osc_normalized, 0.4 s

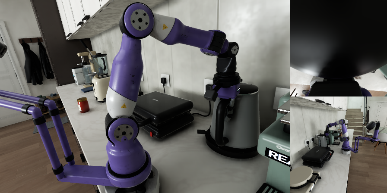R 168 -278 1050, 8 -6 -99, -57 -82 0, 5. Camera -301 -143 1290, 92 23 -31, 20 -97 -12

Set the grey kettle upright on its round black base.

[0.002, -0.002, 0.001, 0.006, -0.005, 0.001, -0.38]
